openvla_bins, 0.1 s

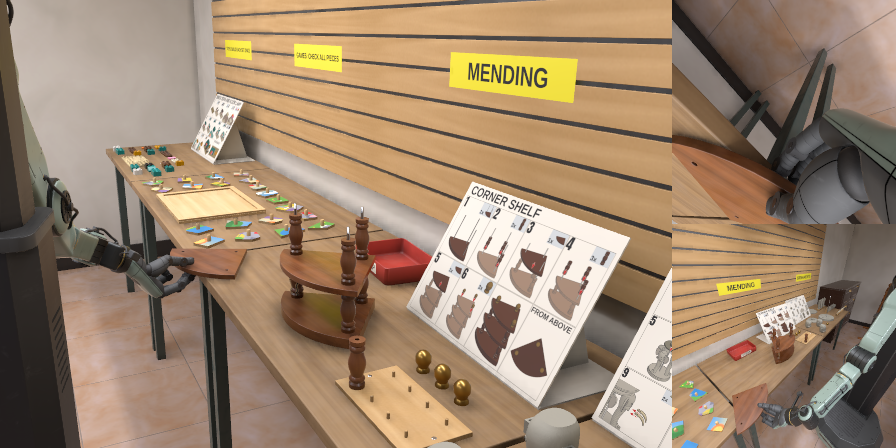R -367 108 1627, 71 -27 64, 3 93 36, 7, tips 20 42 149, 33 67 150, 8 68 149, -14 52 68. Base. Camera 576, 0 -96 -29

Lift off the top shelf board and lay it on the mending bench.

128 128 128 128 128 128 16 128 128 128 128 128 128 128 129 128 128 128 128 128 128 128
